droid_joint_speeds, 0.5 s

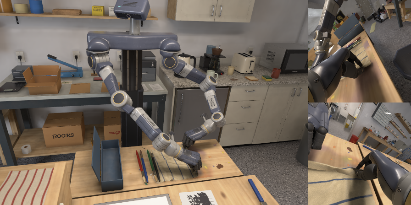R joints -28 62 -51 5 115 -37 -78, 578 242 22, 0 36 -93, 39 86 33, 0, tips 14 38 124, 17 54 125, 6 43 70, -10 41 61, -21 39 55. L joints 75 60 -105 73 120 -70 -100, 403 253 22, 0 -28 -96, -8 96 -28, 0, tips 15 -37 124, 16 -55 125, 6 -44 70, -10 -42 60, -21 -39 55. Torso joints 672. Base. Camera 1336 -169 777, -87 21 -44, 21 98 5

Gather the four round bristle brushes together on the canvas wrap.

[0.39, -0.06, -0.44, 0.68, -0.23, 0.06, 0.59, 0.85, 0.001, -0.013, -0.001, -0.002, 0.013, 0.000, 0.000, -0.002, 0.007, 0.000, 0.001, 0.003, -0.001, 0.000, 0.002, 0.01, 0.11, 0.01, 0.18, 0.04, 0.04, 0.15, 0.87, 0.000, 0.010, -0.001, 0.000, -0.008, -0.002, 0.000, 0.004, 0.003, 0.000, -0.001, 0.004, 0.000, 0.000, 0.000, -0.003, 0.000, 0.000, 0.000]
